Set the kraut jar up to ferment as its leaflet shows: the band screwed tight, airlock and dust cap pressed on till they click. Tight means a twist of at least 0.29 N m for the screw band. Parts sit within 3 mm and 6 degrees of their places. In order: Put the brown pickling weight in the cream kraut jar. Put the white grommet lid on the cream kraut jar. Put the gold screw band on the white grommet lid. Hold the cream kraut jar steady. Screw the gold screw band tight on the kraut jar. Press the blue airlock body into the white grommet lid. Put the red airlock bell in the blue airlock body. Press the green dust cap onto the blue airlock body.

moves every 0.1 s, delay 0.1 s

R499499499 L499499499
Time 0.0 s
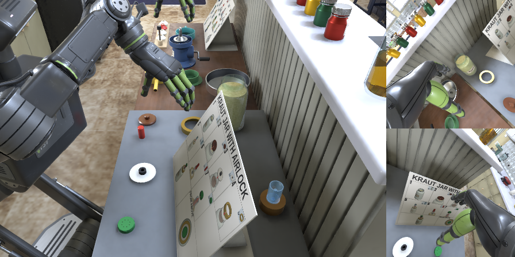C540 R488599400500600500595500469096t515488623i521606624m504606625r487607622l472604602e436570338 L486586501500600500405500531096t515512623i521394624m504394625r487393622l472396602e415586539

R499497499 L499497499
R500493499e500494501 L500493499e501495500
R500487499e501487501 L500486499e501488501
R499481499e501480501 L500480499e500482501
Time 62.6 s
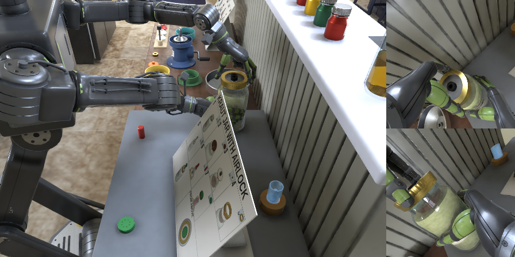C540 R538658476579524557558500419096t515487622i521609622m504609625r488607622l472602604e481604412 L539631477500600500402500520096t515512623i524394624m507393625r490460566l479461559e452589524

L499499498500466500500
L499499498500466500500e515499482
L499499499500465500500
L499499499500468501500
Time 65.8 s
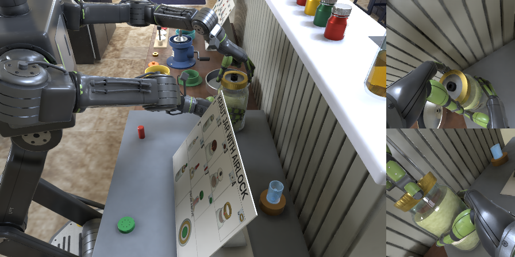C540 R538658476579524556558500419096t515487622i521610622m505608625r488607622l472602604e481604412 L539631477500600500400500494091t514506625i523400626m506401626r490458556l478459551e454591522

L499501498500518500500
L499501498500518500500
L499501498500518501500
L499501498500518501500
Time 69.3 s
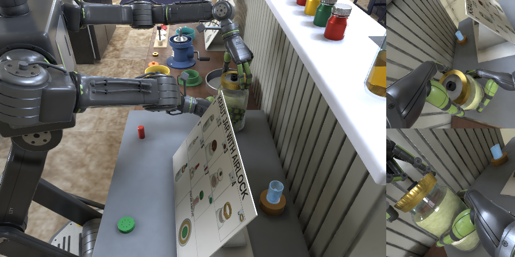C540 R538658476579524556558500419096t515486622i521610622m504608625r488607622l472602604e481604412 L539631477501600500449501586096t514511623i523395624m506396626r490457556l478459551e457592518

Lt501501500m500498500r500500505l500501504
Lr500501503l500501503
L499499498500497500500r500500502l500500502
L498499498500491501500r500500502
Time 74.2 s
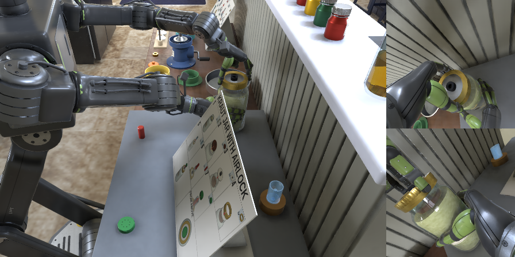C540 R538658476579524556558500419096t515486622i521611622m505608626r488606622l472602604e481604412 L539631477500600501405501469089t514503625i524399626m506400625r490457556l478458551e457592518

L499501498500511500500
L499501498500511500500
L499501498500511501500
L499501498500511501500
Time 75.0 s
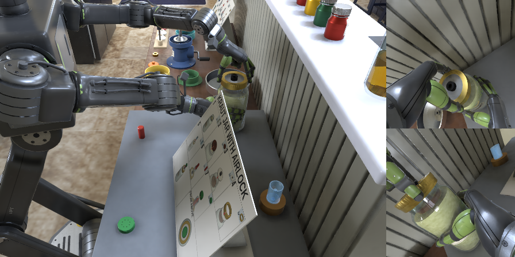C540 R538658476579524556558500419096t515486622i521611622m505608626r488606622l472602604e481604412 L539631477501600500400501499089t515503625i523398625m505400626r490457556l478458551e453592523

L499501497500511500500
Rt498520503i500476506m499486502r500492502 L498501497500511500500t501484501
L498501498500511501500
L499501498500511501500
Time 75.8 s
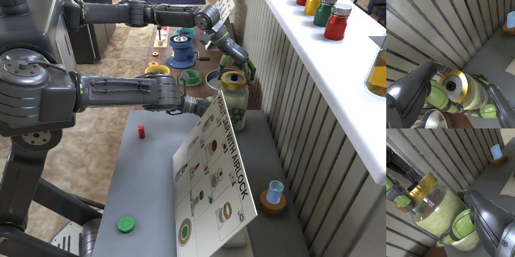C540 R538658476579524556558500419096t516486622i521610622m504608626r488606622l472602604e481604412 L539632477501600500405501531089t515503625i523398626m505400626r490457556l478458551e451592525

L498501498501511501500
L498501498501511501500
L498501497500510501500
L498502497500510501500
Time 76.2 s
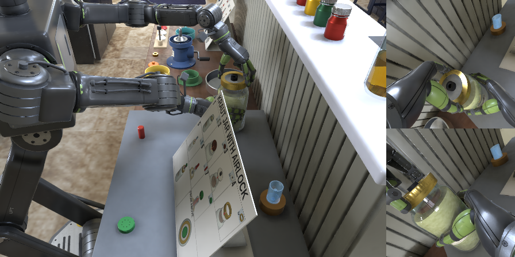C540 R538658476579524556558500419096t516486622i521610622m504608626r488606622l472602604e481604412 L539632477501600500411501545089t515503624i523398626m505400626r490457556l478458551e451593525

L498502497501511501500
L498501498501511501500
L498501498500511501500
L498502498500511501500
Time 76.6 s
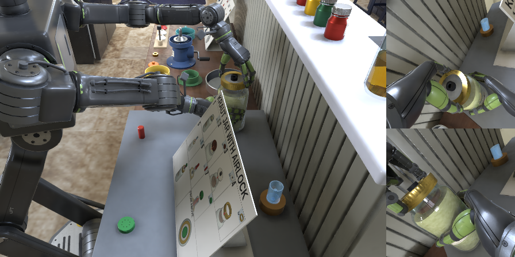C540 R538658476579524556558500419096t516486622i521610622m504608626r488606622l472602604e481604412 L539632477501600500419501558089t514503624i523398626m505400626r490457556l478458551e452593524

L498502497501511501500
L498501497501511501500
L498501498501511501500
L498502498500511501500
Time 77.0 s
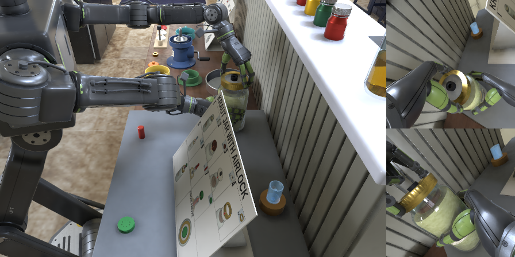C540 R538658476579524556558500419096t516486622i521610622m504608626r488606622l472602604e481604412 L539632477501600500429501570089t514504624i523398626m505401626r490457556l478458551e453593522

L498501498500511501500
L498501497501511501500
L498502497501511501500
L498501498501511501500
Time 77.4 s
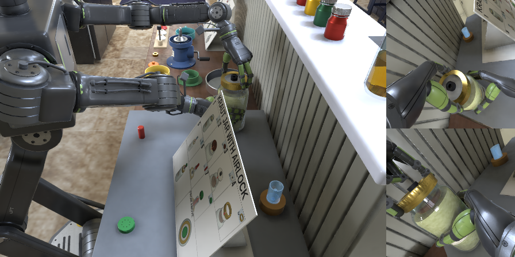C540 R538658476579524556558500419096t516486622i521610622m504608626r488606622l472602604e481604412 L539632477501600500441501581089t514504624i523399626m505401626r490457556l478458551e455593520

L498501498501510501500
hold
hold
hold
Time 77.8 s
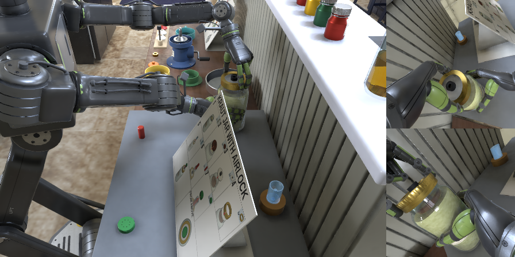C540 R538658476579524556558500419096t516486622i521610622m504608626r488606622l472602604e481604412 L539632477501600499450501586089t514504624i523399626m505401626r490457556l478458551e457593518

L499499499500500500500t501490502i500504501m501505500
Lt500499500i500501500m500501500
Lt500502500i500498499m500498500
Lt500503500m500496500
Lt500507499i500498500m500494500r500501502l500501501
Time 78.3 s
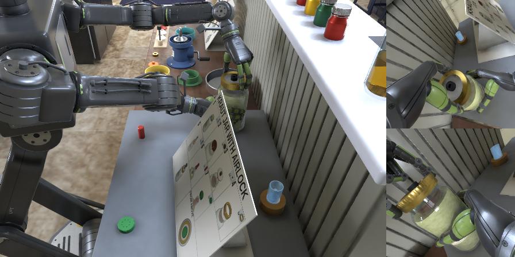C540 R538658476579524556558500419096t515486622i521610622m504608626r488606622l472602604e481604412 L539632477501600499450501586093t514507624i523398625m505400626r490457556l478458551e457593518

Li500498500m501495500r500501504l500502504
Lt501503499i500498500r500502507l501503504
Lr500501506l501501505
Rt497520503i500478505m501486501
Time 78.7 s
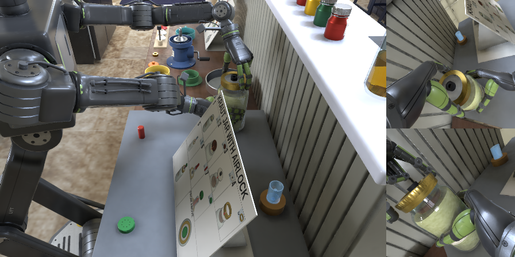C540 R538658476579524556558500419096t516486622i521610622m504608626r488606622l472602604e481604412 L539632477501600499450501586096t515512623i523396625m506394626r490459561l478461555e457593518

Lr500500502l500500503
Lr500500502
Li500499500r500500502l500500502
hold
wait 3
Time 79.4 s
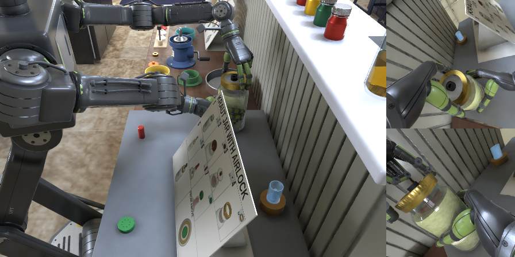C540 R538658476579524556558500419096t515486622i522609622m505608626r488606622l472602604e481604412 L539632477501600499450501586096t515512623i523395625m506394626r490460566l478461559e457593518

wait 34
L499499498501497500500
L498499498501491501500
L498499499500483501500
L499499500500473500500
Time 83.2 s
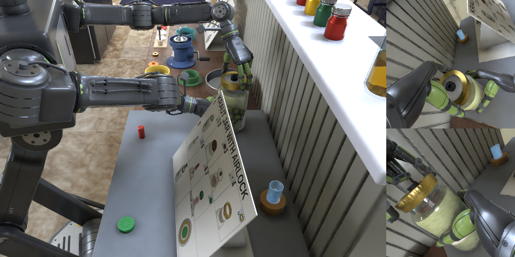C540 R538658476579524556558500419096t515486622i522609622m505608626r488606622l472602604e481604412 L539632477500600500445500583096t515512623i523395625m506394626r490460566l478461559e456593519

L499499499500468500500
L499499498500466500500
L499499499500465500500
Rm499486501 L499499498500465500500
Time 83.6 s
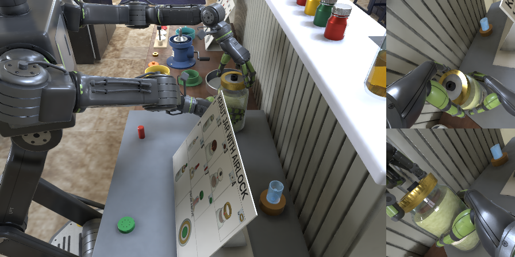C540 R538658476579524556558500419096t515486622i522609622m505608626r488606622l472602604e481604412 L539632477500600500414500552096t515512623i523395625m506394626r490460566l478461559e452593524

L499499499500466500500
L500499498500466500500
L500499498500465500500e511498488
L499499498500465500500
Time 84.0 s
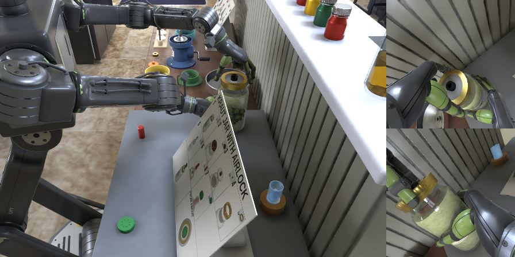C540 R538658476579524556558500419096t515486622i521609622m504608625r488606622l472602604e481604412 L539632477500600500400500503096t515512623i523395625m506394626r490460566l478461559e453594523

L499498499501466500500
L499499498500465500500
L499498498500468500500
L499499499500473500500
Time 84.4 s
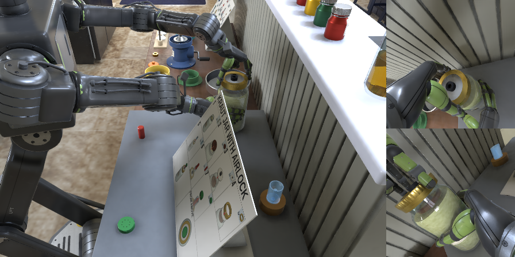C540 R538658476579524556558500419096t515486622i521609622m504608625r488606622l472602604e481604412 L539632477500600500412500453096t515512623i523395625m506394626r490460566l478461559e459594515

L499499499501481500500
hold
hold
hold
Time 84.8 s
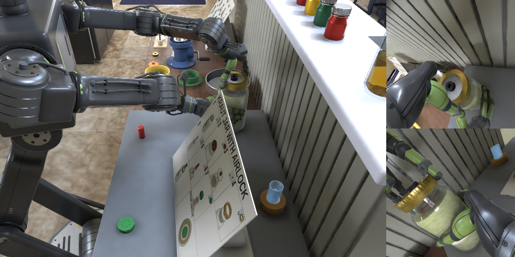C540 R538658476579524556558500419096t515486622i521609622m504608625r488606622l472602604e481604412 L539632477501600500428501430096t515512623i523395625m506394626r490460566l478461559e462594509

Lt500490502i500506501m500505500
Li500506501
Lt500491501i501500500
Lt500499500m500504499
hold
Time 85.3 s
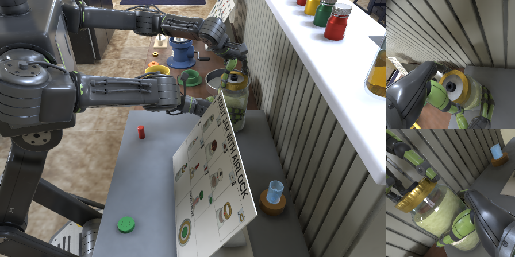C540 R538658476579524556558500419096t515486622i521609622m504608625r488606622l472602604e481604412 L539632477501600501428501430092t515506624i524397625m506399626r490460566l478461559e462594509

L499499499t500498501m500499500
Lt500490502i500503501m500502501
Lt500483502i499506502m500506501r500500497l501500498
Lt500479501i499509502m500510500
Lr500500497l501499497
Lt500482501r500500497
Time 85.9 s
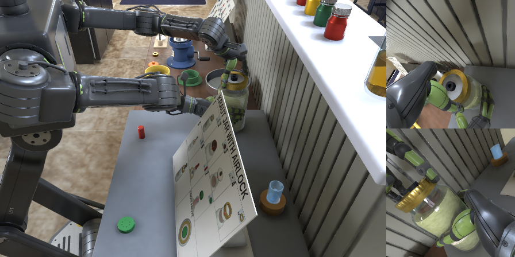C540 R538658476579524556558500419096t515486622i521609622m504608625r488606622l472602604e481604412 L539632477500600501428501431089t516503625i524398625m506400625r490460563l479461557e462594509

L500499500l500500498
Lr500500497l500500498
hold
Lr500499497l500499498
hold
Lt499481502r500499498l500499498
L499500500500503500500
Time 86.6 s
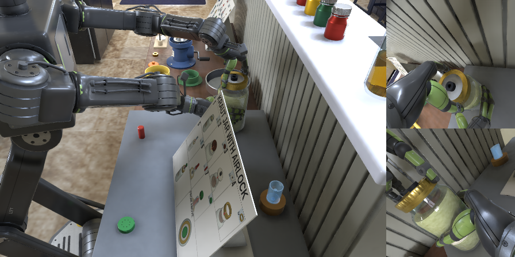C540 R538658476579524556558500419096t515486622i521609622m504608625r488606622l472602604e481604412 L539632477500600501428501431089t516504624i523399626m506401625r490459558l478459553e462594509

L499501500500508500500
L499502500500510500500i500506502r500499499l500499499
L499502500500511500500
L499501500500511500500
